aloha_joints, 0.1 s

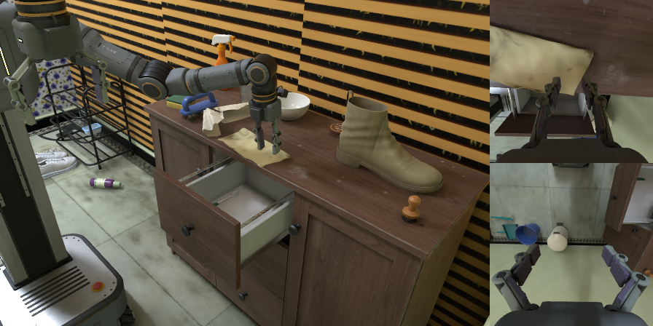R joints 109 -22 7 8 -114 24, 607 19 557, 0 0 -100, 0 100 0, 106. L joints 50 36 53 19 -102 -105, 575 549 274, 4 11 -99, 99 13 6, 40. Torso joints 619. Camera 1207 -181 813, -60 60 -53, 71 71 0
[0.871, 0.634, 0.925, 0.323, -1.786, -1.841, 0.38, 1.900, -0.386, 0.116, 0.132, -1.989, 0.422, 1.00, 0.619]

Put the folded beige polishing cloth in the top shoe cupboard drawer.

[1.025, 0.596, 0.688, 0.241, -1.731, -2.100, 0.38, 1.902, -0.386, 0.113, 0.134, -1.988, 0.421, 1.00, 0.619]
